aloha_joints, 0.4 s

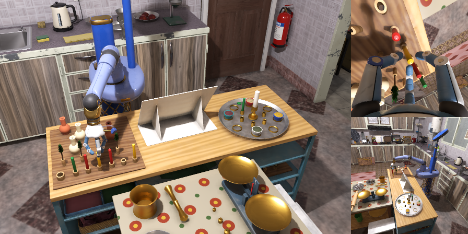R joints 5 63 -31 48 32 61 25, 720 -201 118, 23 -6 -97, 54 -82 18, 32, tips 0 -24 147, 21 12 147, -21 12 146. Torso joints 591. Base. Camera 1937 -241 1176, -76 27 -59, 33 94 0
[0.090, 1.099, -0.543, 0.841, 0.564, 1.065, 0.443, 0.22, 0.000, -0.024, 0.147, 0.021, 0.012, 0.147, -0.021, 0.012, 0.146, 0.591, 0.000, 0.000, 0.000]

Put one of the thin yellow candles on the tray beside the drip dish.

[0.090, 1.099, -0.543, 0.841, 0.564, 1.065, 0.443, 0.06, 0.000, -0.013, 0.145, 0.010, 0.006, 0.145, -0.011, 0.007, 0.145, 0.591, 0.000, 0.000, 0.000]
